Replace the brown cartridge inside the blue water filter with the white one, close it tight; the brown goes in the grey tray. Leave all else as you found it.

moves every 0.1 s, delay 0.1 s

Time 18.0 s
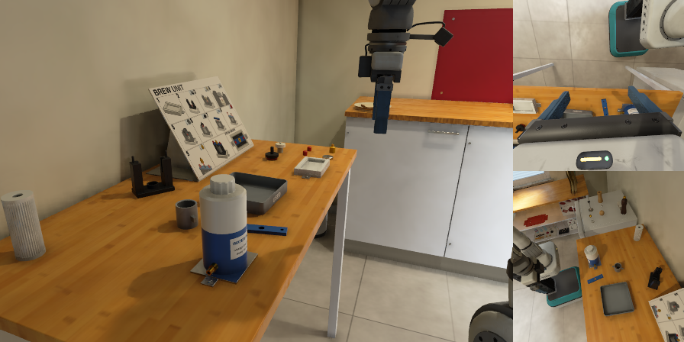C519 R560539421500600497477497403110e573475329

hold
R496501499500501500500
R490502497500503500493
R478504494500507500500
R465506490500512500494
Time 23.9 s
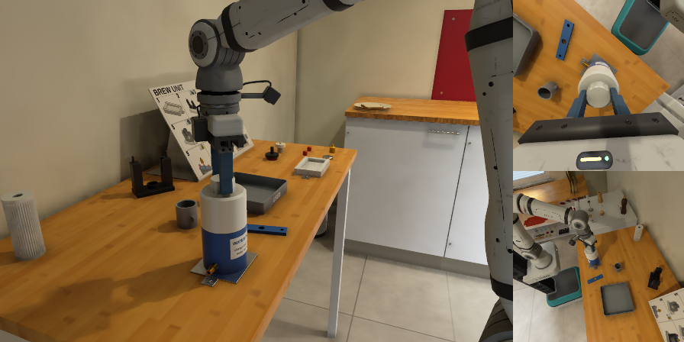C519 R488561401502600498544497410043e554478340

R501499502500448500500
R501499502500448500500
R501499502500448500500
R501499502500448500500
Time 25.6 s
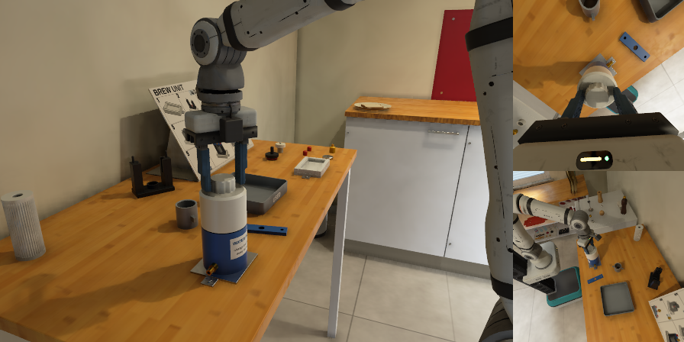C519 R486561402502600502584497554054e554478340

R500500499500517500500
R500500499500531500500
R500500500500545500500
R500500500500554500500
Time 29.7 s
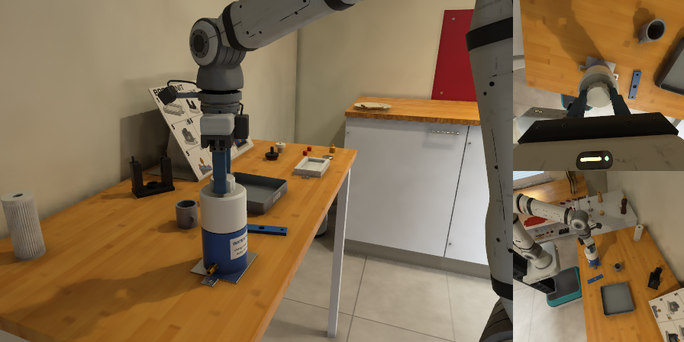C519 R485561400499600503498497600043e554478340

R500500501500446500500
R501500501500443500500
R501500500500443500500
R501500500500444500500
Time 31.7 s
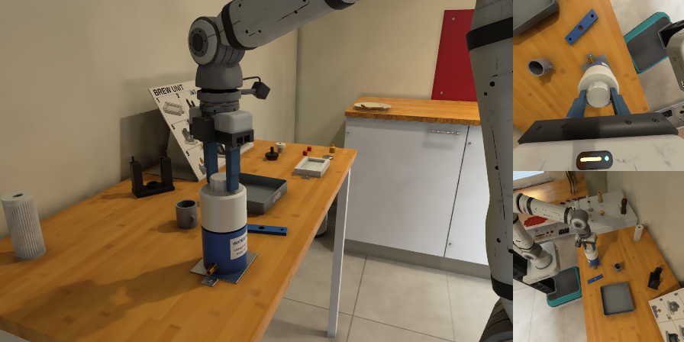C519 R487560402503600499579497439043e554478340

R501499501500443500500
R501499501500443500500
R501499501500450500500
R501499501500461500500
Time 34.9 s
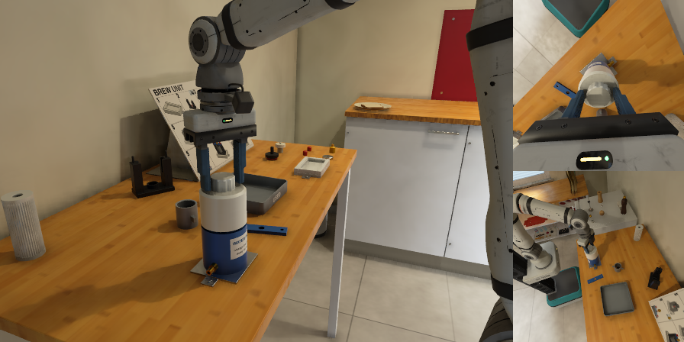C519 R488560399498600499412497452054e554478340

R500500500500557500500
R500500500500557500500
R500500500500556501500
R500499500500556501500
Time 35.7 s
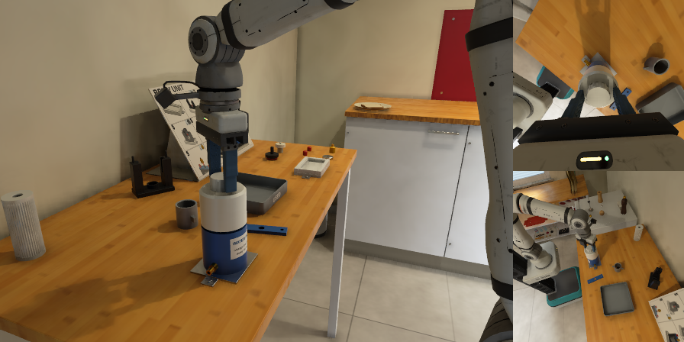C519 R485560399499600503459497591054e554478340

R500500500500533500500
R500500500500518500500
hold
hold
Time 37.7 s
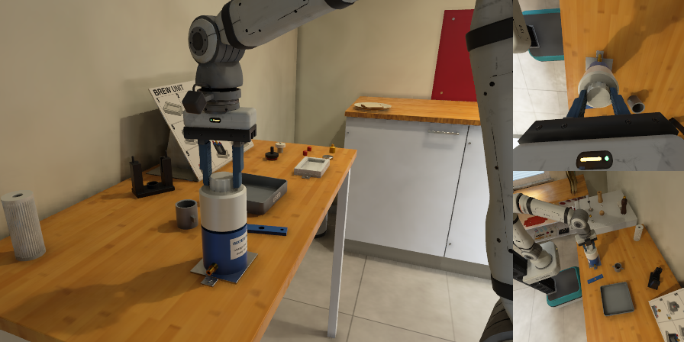C519 R487560398497600500401497510043e554478340

R500500500500444500500
R500500500500443500500
R500500501500443500500
R500500501500443500500
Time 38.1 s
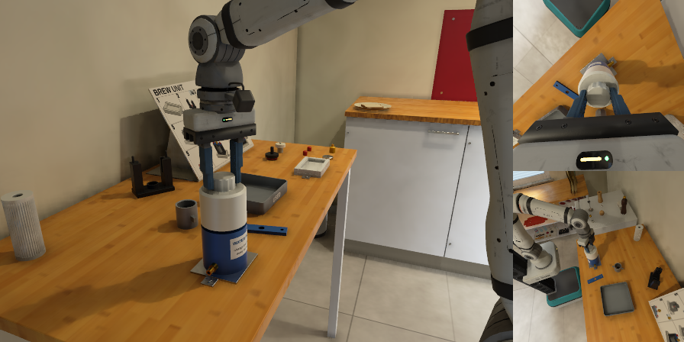C519 R488560399498600498425497433043e554478340

R500500501500443500500
R500500501500443500500
R500500501500444500500
R500500501500444500500
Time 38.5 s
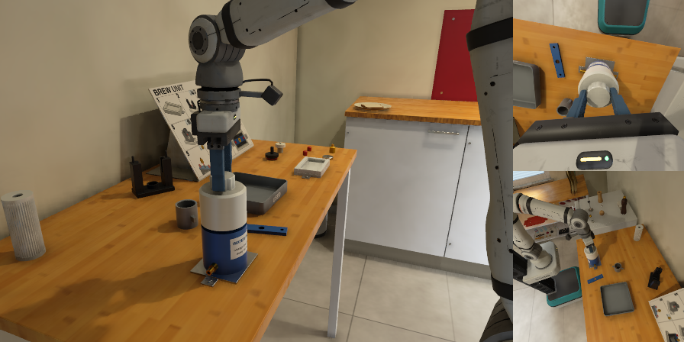C519 R488559401500600497499497400043e554478340

R500500501500443500500
R500500501500443500500
R500500501500443500500
R501500501500443500500
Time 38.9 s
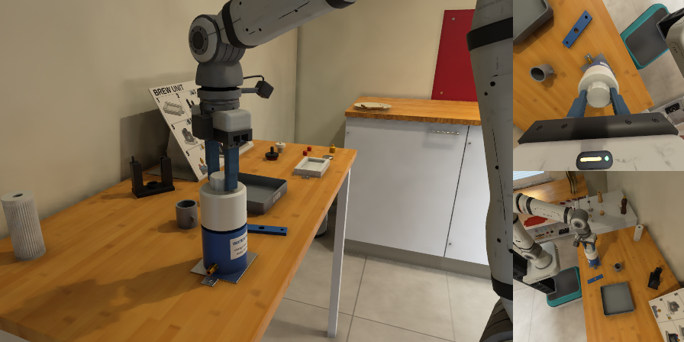C519 R488559402502600498573497431043e554478340

R501500501500444500500
R501500501500444500500
R501499501500445500500
R501500501500454500500
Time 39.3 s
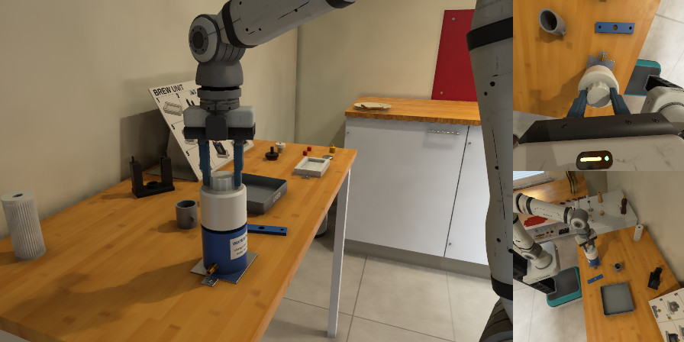C519 R486559402503600500600497507043e554478340

R501500501500467500500
R501500501500482500500
hold
hold
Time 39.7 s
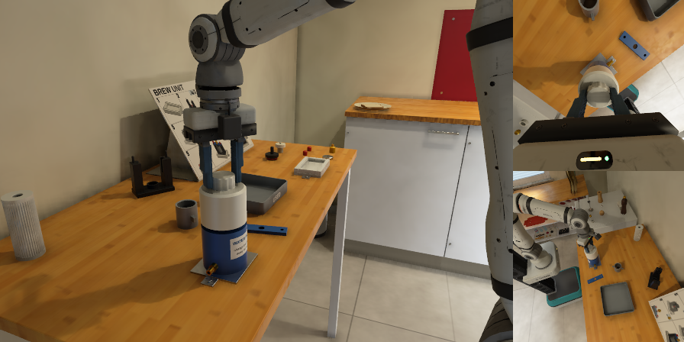C519 R486559401502600502584497554043e554478340

hold
R501500501500500500514
R501500501500500500511
hold
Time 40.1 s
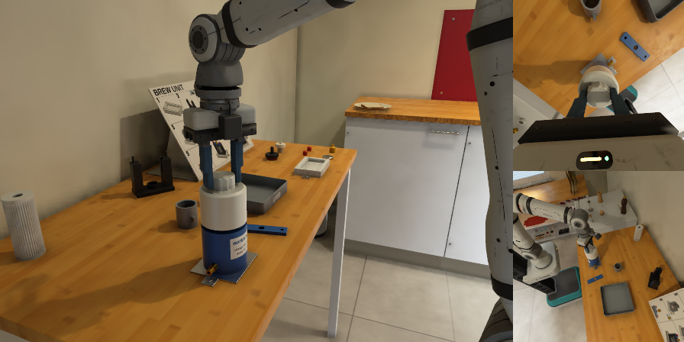C519 R486559401502600502583497555047e554478340

hold
R499500499500507500500
R500500500500518500500
R500500500500532500500
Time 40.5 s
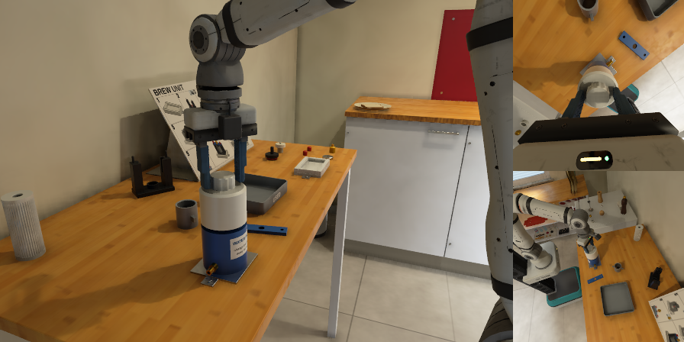C519 R486559401502600502587497549054e554478340

R500499500500545500500
R500499500500553500500
R500500500500556500500
R500500500500557500500
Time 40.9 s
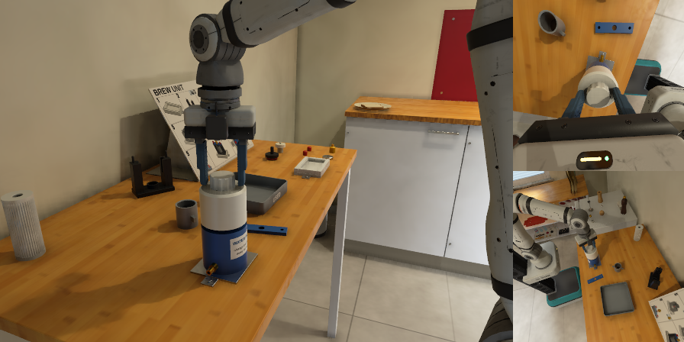C519 R487559402503600500599497485054e554478340

R500500500500557500500
R500500500500557500500
R500500500500557500500
R500500500500556500500
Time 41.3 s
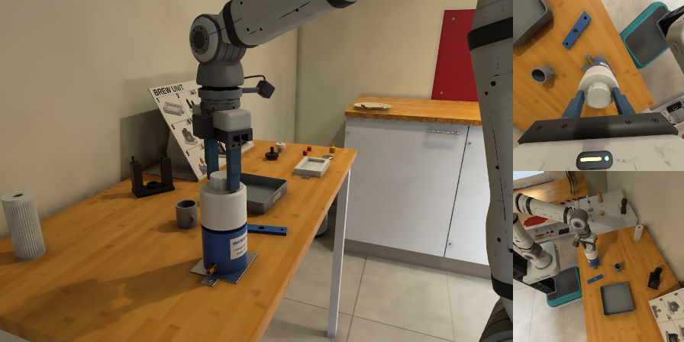C519 R488559402502600498555497417054e554478340

R500500500500556500500
R500500500499557500500
R500500500499557500500
R500500500500557500500
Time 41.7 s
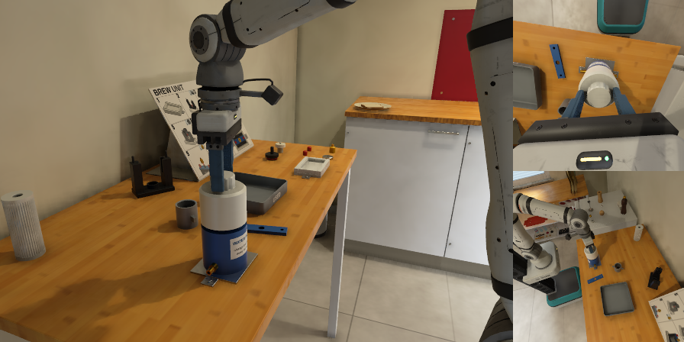C519 R489559400499600497476497403054e554478340

R500500500500557500500
R500500500500556500500
R500500500500556500500
R500500500500557500500
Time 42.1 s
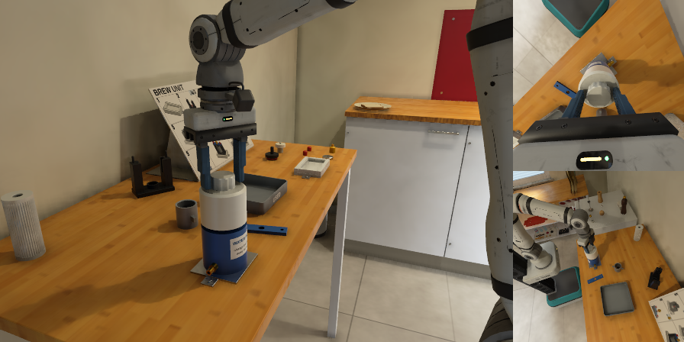C519 R488559399497600498413497451054e554478340

R500499500500557500500
R500499500500557500500
R500500500500557500500
R500500500500556500500
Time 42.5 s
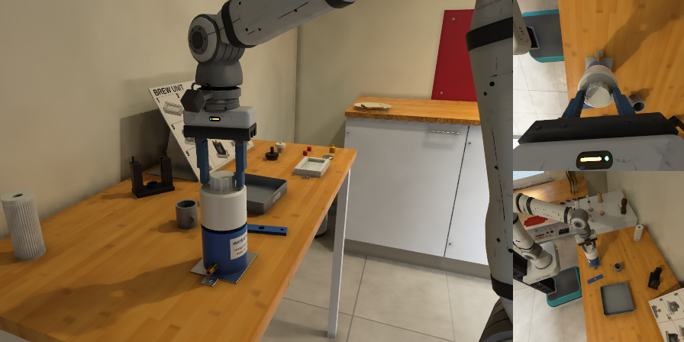C519 R487559399497600501405497532054e554478340

R500500500500556500500
R500499500500551501500
R500499500500540501500
R501500500500525500500
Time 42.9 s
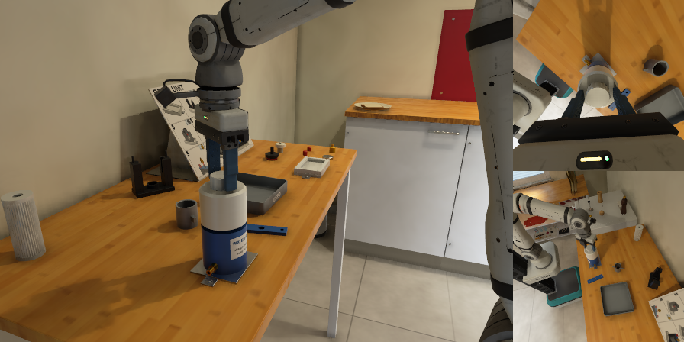C519 R486559399498600503454497589054e554478340

R500500500500511500500
hold
R500499500500500500500
R500500500500500500460
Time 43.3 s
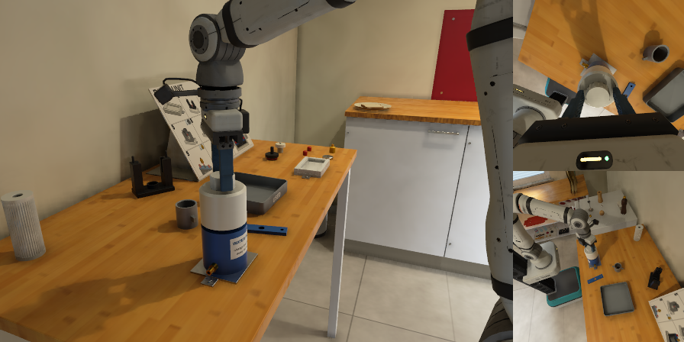C519 R486559399498600503468497595054e554478340

R500500500500500500460
R500500500500500500460
R500500500500500500460
R500500501500500500460
R500500501500500500490
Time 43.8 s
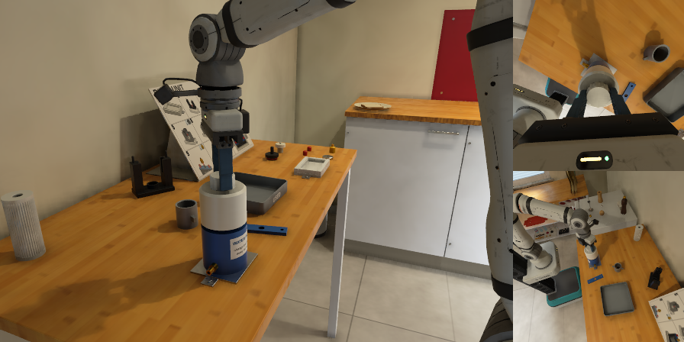C519 R486559399499600503468497595043e554478340

R500500501500493500490
R500500501500482500490
R500500501500469500500
R500500501500455500500
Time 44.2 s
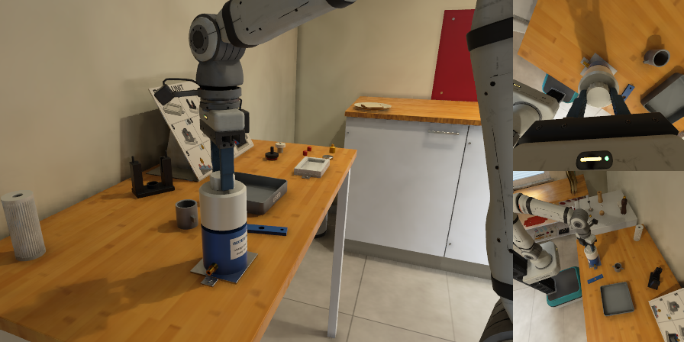C519 R486559399498600502458497591043e554478340

R500500501500446500500
R500500501500443500500
R500500501500443500500
R500500501500442500500
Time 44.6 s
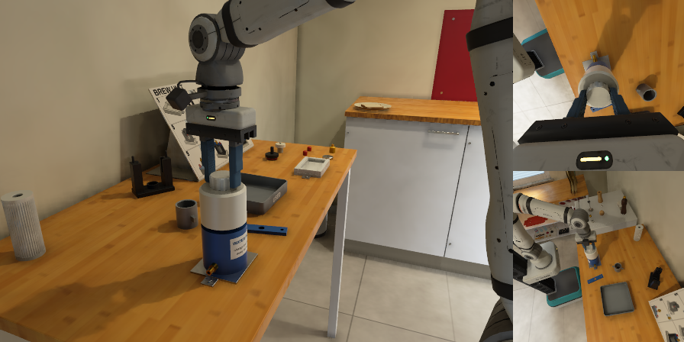C519 R487559399497600501409497540043e554478340

R500500500500442500500
R500500500500443500500
R501500500500443500500
R501500500500443500500
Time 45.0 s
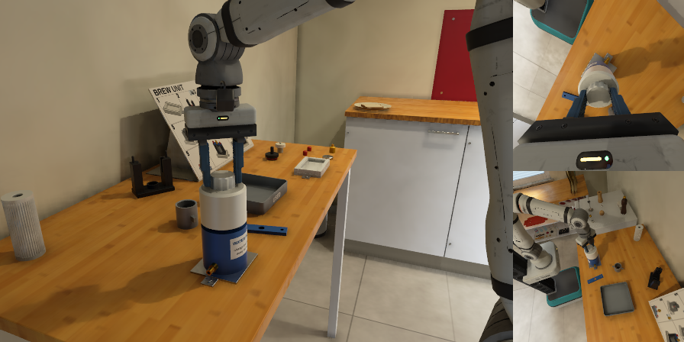C519 R488559399498600498409497460043e554478340

R501500500500443500500
R501500500500443500500
R501500500500443500500
R501500500500444500500
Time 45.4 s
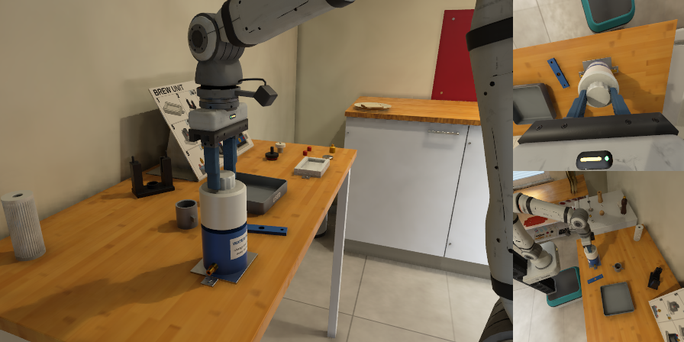C519 R488559400500600497468497405043e554478340

R501500500500444500500
R501500501500443500500
R501499501500443500500
R501499501500443500500
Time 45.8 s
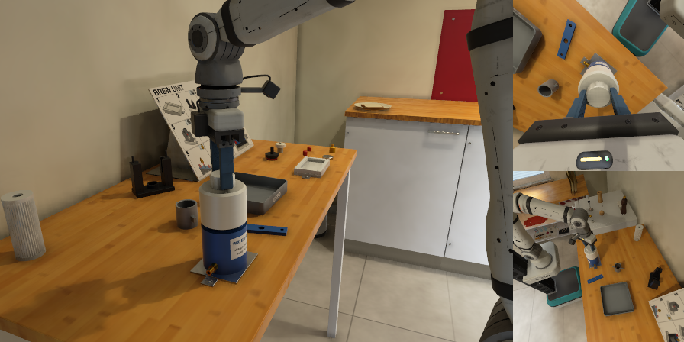C519 R488559401502600498548497412043e554478340

R501499501500443500500
R501498501500444500500
R501498501500444500500
R501497501500443500500
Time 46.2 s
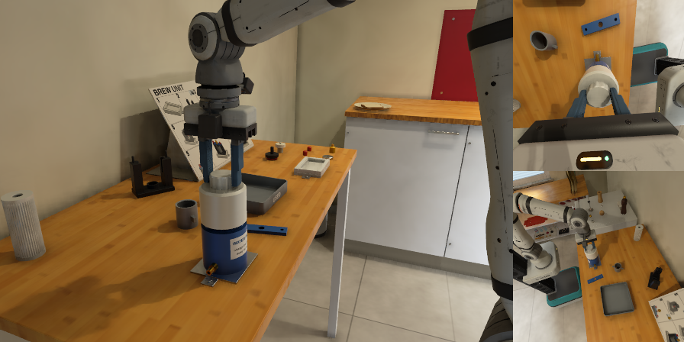C519 R487559402503600500597497476043e554478339

R501497501500449500500
R501496501500461500500
R501497501500475500500
R500499501500488500500
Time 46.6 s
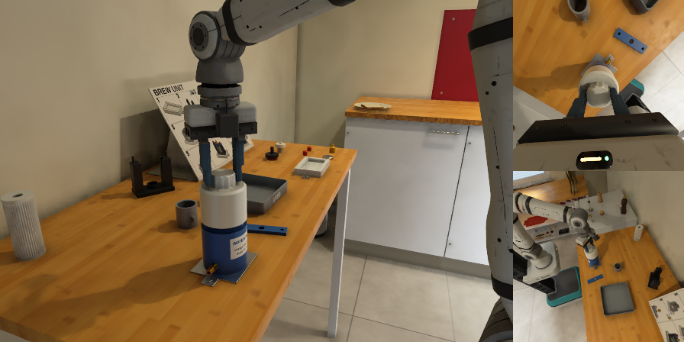C519 R486558401502600502589497546043e554478339

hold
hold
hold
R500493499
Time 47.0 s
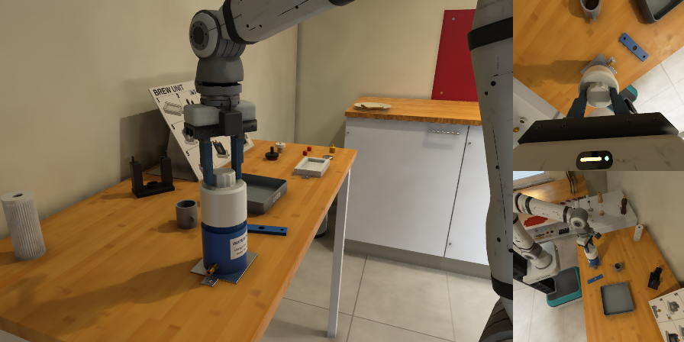C519 R486558402502600502584497555043e554478340

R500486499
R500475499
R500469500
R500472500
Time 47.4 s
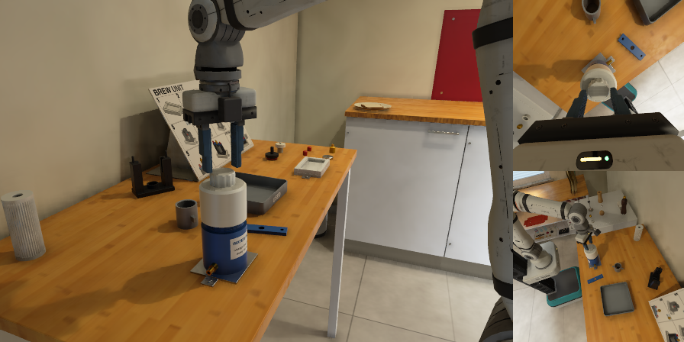C519 R486550401502600502584497555044e555478339

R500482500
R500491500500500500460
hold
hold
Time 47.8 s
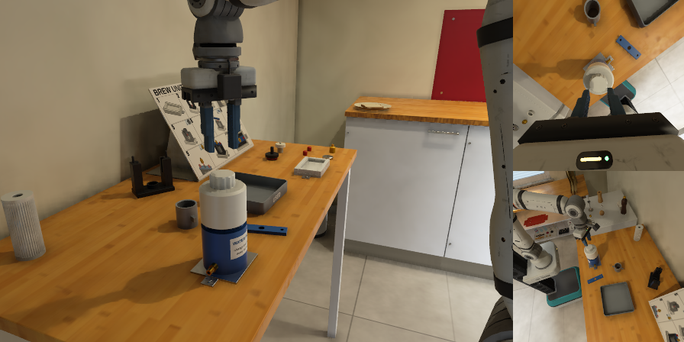C519 R486544401502600502584497555033e556477338

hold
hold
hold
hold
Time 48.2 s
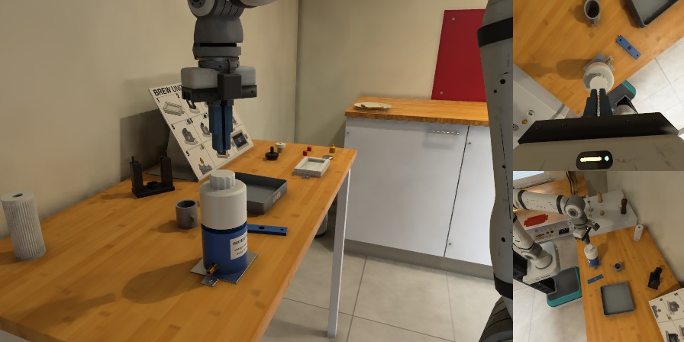C519 R486544401502600502584497555000e556477338

hold
R500503500500500500540
R500507500500500500540
R500509500500500500540
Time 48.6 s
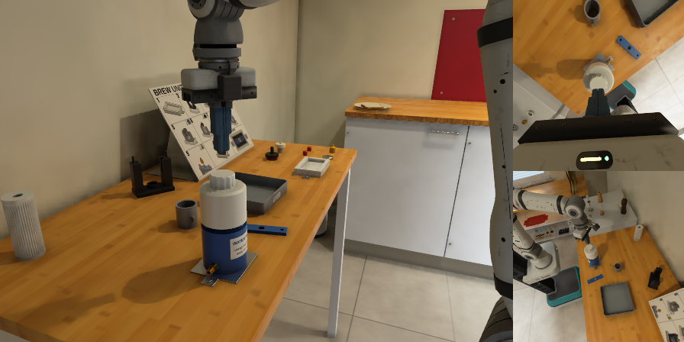C519 R486545401502600502584497555004e556477338

R500508500500500500540
R500505500500500500540
R500502500500500500540
R501500500500500500535
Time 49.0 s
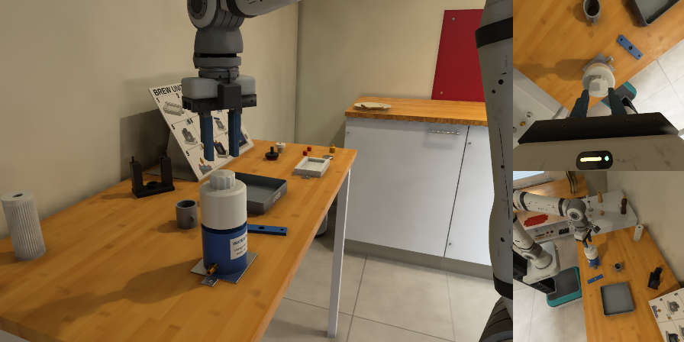C519 R486547401502600502584497555040e556478338

hold
hold
hold
hold
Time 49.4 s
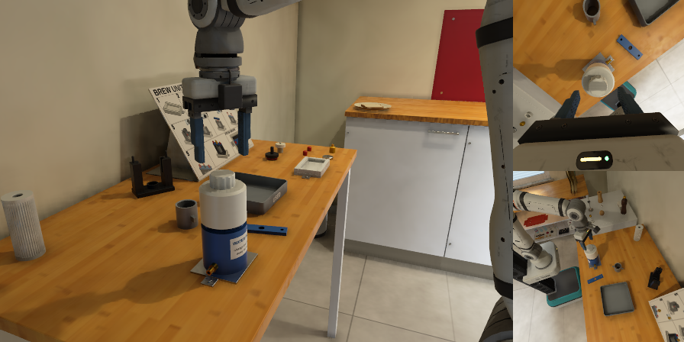C519 R486547401502600502584497555070e556478338

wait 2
R500506500
R500513500500500500494
R500521500
R500524500500500500491
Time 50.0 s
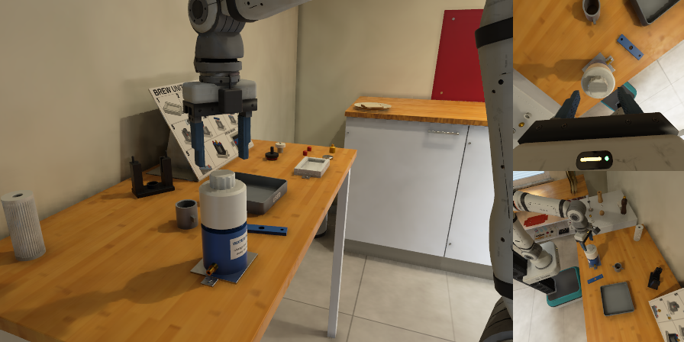C519 R486550401502600502584497555068e556478338

R500520500
R500513500
R500506500
R500502500
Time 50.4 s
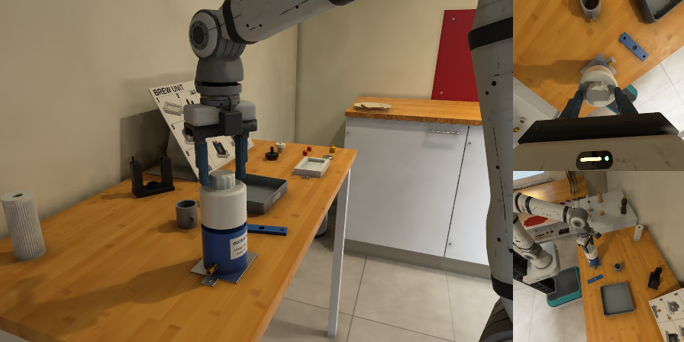C519 R486558401502600502584497555059e554478340

hold
R500500500500500500460
R500500500500500500460
R500500500500500500460
R500500500500500500460
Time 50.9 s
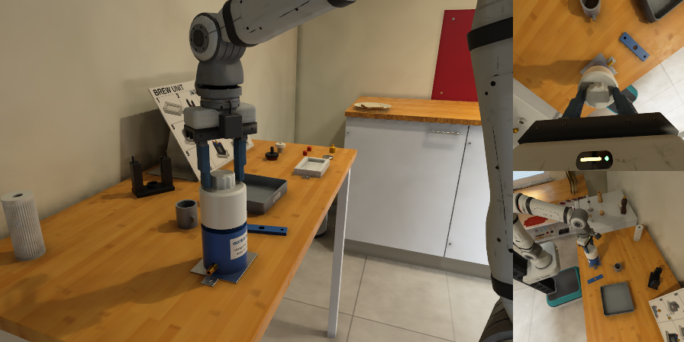C519 R486559401502600502584497555048e554478340

R501500501500500500490
R501500501500500500490
R501499501500500500490
R501498501
R501497500
R501496500
R500495500
hold
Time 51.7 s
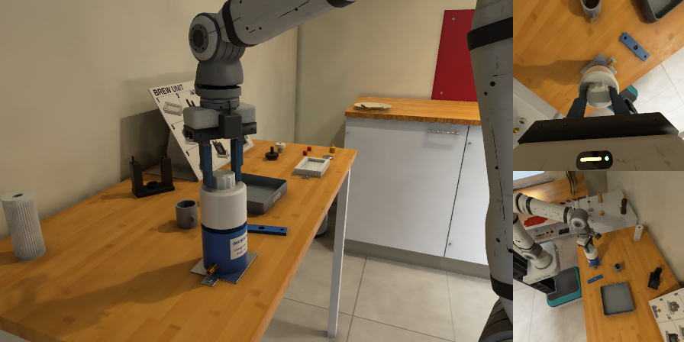C519 R486559401502600502584497555043e554478340

hold
hold
hold
R501493500
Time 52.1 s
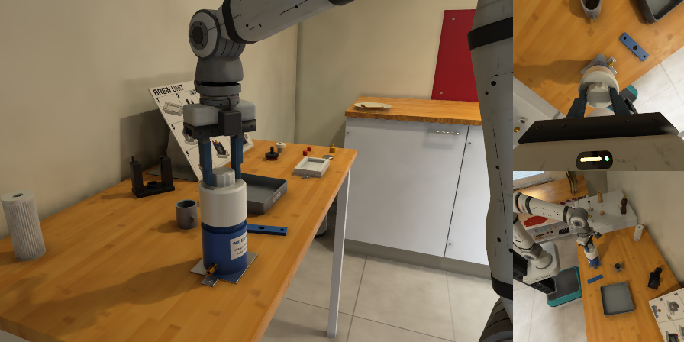C519 R486558401502600502584497555043e554478339

R501485500
R501476500
R500471500
R500473501
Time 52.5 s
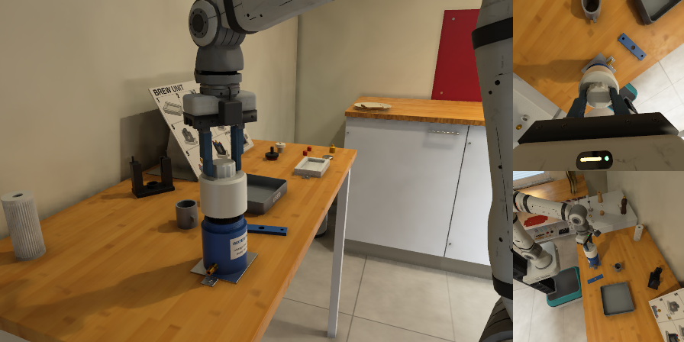C519 R486552401502600502584497555043e555478339

R500480500
R500490500
hold
hold
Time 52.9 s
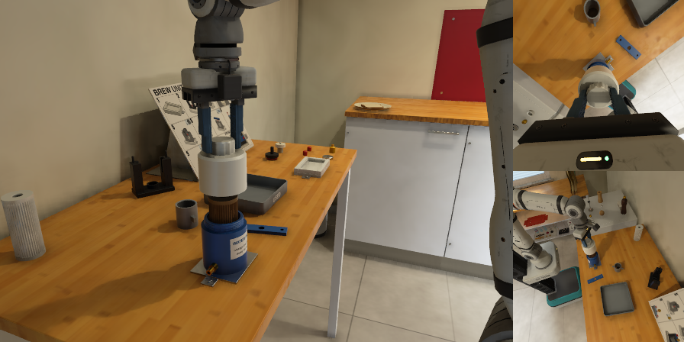C519 R486544401502600502584497555043e556478338

R498495496
R494492489
R487495475
R482502463
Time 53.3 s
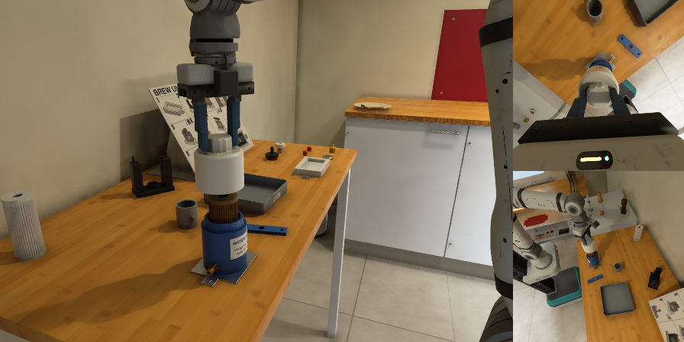C519 R484542398502600502584497555043e556477337

R479507456
R479511456
R480520459
R483530464
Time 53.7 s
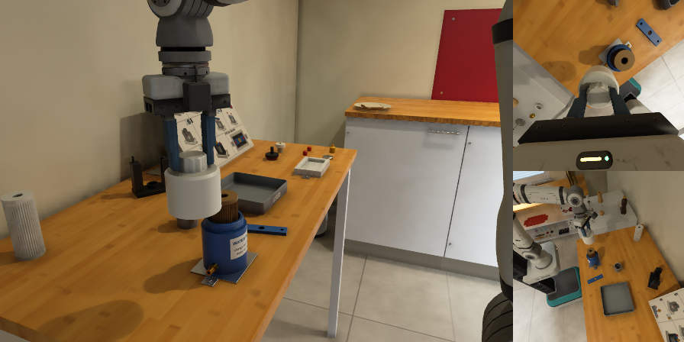C519 R475546380502600502584497555043e556477333

R489540475
R494547486
R498550494
R499547498
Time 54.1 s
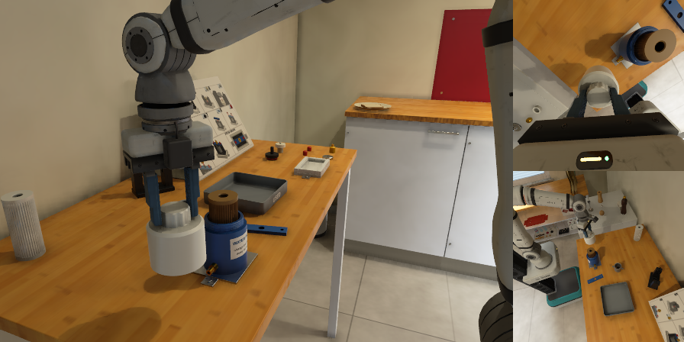C519 R471563371502600502584497555043e553477332

R500535500
R501522500
R501510500
R500503500
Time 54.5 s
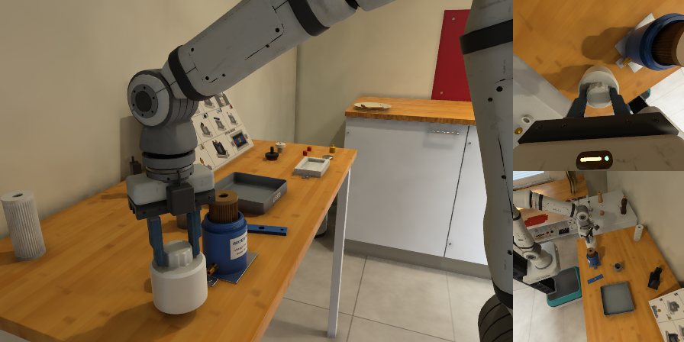C519 R471577371502600502584497555043e549479334

hold
hold
hold
R501502499
R501505499
